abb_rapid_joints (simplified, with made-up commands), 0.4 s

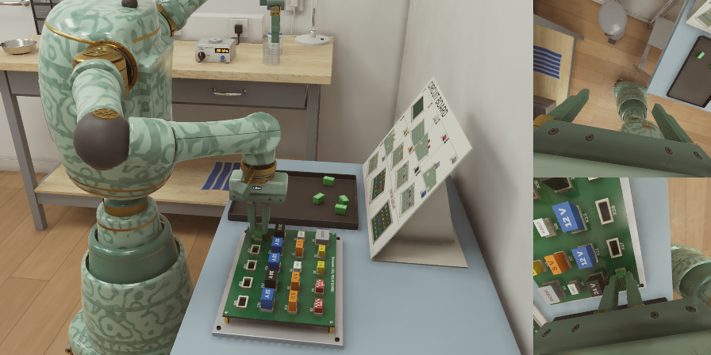R joints 98 76 -102 116 -125 95 107, 410 -380 54, 0 -1 -100, -100 9 0, 14. L joints 135 46 -98 107 162 -124 105, 427 211 318, 0 0 -100, 0 -100 0, 110. Torso joints 298. Base. Camera 460 -1265 654, -3 88 -48, 100 4 0
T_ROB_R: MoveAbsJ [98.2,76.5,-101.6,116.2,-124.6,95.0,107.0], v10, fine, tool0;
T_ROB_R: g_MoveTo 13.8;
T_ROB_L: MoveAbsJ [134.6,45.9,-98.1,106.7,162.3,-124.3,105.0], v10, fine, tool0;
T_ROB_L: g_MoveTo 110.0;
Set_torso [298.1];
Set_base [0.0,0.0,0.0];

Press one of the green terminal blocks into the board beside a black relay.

T_ROB_R: MoveAbsJ [98.7,76.6,-101.3,116.0,-124.0,95.7,106.2], v20, fine, tool0;
T_ROB_R: g_MoveTo 28.8;
T_ROB_L: MoveAbsJ [134.5,45.9,-98.1,106.7,162.2,-124.2,104.9], v10, fine, tool0;
Set_base [0.0,0.1,0.0];
